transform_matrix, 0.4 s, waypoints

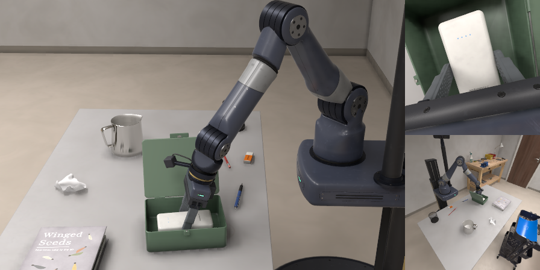R 489 312 46, 32 3 -95, 17 -98 2, 68. Camera 368 1576 887, 5 -90 -43, -100 -6 -1
matrix: 0.932 0.174 0.319 0.489 0.172 -0.984 0.034 0.312 0.320 0.024 -0.947 0.046; gripper: 0.068

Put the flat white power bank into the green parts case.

matrix: 0.934 0.173 0.313 0.488 0.169 -0.985 0.041 0.312 0.316 0.015 -0.949 0.022; gripper: 0.082
